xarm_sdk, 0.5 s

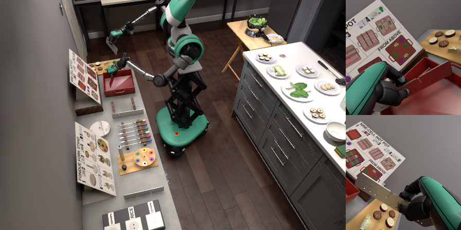R 520 -378 238, 51 14 -85, 82 22 53, 0, tips 15 41 123, 23 52 124, 5 53 125, -10 43 56, -22 42 51. L 567 -91 128, 10 -15 -98, -94 31 -14, 0, tips 15 -40 124, 23 -52 125, 6 -52 125, -10 -43 56, -22 -41 51. Base. Camera 539 1614 1435, -18 -65 -74, -96 27 0
right.set_servo_cartesian([520.2, -377.9, 237.7, 147.9, 0.0, 105.1])
right.set_gripper_position(0)
right.move_thumb(14.7, 40.8, 123.5)
right.move_index(23.0, 52.4, 124.5)
right.move_middle(5.3, 52.8, 124.7)
right.move_ring(-10.4, 43.1, 55.7)
right.move_little(-22.1, 42.2, 50.8)
left.set_servo_cartesian([566.7, -91.1, 127.9, -171.6, -6.5, -109.4])
left.set_gripper_position(0)
left.move_thumb(14.8, -40.2, 123.6)
left.move_index(23.4, -51.8, 125.3)
left.move_middle(5.9, -52.2, 124.7)
left.move_ring(-10.0, -43.0, 55.6)
left.move_little(-21.8, -41.5, 50.8)
base.move(0.0, 0.0, 0.0)

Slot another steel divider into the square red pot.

right.set_servo_cartesian([519.8, -377.7, 238.4, 147.8, 0.0, 105.1])
right.set_gripper_position(5)
right.move_thumb(16.6, 59.2, 115.6)
right.move_index(21.0, 42.9, 120.2)
right.move_middle(5.6, 46.0, 121.4)
right.move_ring(-10.6, 43.4, 55.6)
right.move_little(-21.7, 42.2, 50.7)
left.set_servo_cartesian([572.1, -92.0, 104.4, -172.4, -6.4, -101.5])
left.set_gripper_position(1)
left.move_thumb(17.0, -59.7, 115.5)
left.move_index(21.2, -42.7, 121.5)
left.move_middle(5.5, -43.6, 120.2)
left.move_ring(-10.1, -43.2, 55.2)
left.move_little(-21.4, -41.5, 50.8)
base.move(0.0, 0.1, 0.0)
